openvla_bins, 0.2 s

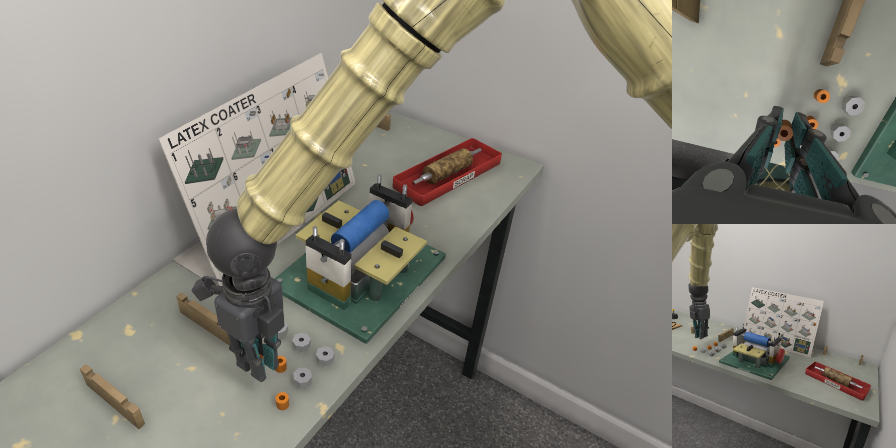R -118 201 891, 0 77 64, 61 -51 61, 15. Base. Camera 792, 0 -77 -63

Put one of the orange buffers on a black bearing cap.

135 95 111 128 128 128 0 128 128 128
